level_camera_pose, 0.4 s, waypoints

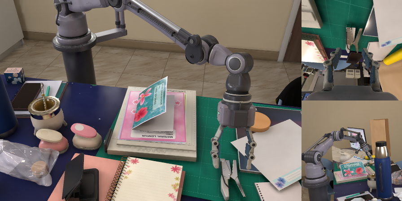R 194 533 478, -2 91 -41, 100 0 -6, 62. Camera 602, 0 59 81, 100 1 0
R548633369498591459600500494062

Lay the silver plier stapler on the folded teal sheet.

R549643370497590457600500493062
